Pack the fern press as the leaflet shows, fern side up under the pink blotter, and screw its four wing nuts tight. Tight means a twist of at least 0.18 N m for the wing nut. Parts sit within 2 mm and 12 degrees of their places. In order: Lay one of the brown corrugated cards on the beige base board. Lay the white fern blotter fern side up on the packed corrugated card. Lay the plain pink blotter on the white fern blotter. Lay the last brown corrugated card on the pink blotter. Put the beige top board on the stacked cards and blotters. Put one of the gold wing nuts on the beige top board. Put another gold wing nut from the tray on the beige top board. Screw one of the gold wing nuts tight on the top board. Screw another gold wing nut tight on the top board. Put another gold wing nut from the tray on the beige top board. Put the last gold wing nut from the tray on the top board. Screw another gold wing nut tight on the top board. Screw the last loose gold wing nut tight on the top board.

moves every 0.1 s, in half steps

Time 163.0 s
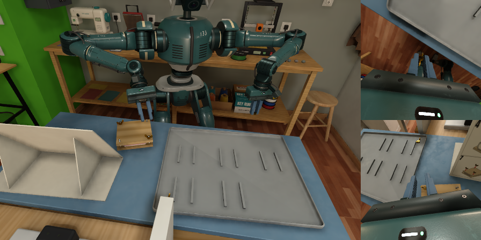C536 R477618413528567431408500462022e391564472 L592628448500600500402500478014e639562505

B513520577
B514521580
B514521581
B514521581
B513520579
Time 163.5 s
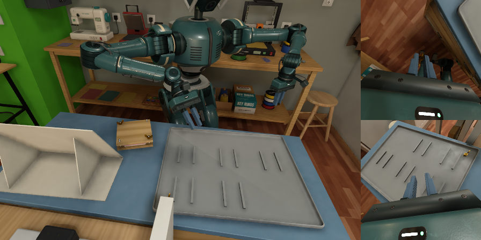C536 R525618405546567442422500437022e426564438 L626628471500600500412500452014e655562539

B513519576
B512518570
B510516560
B509513550
B507510541
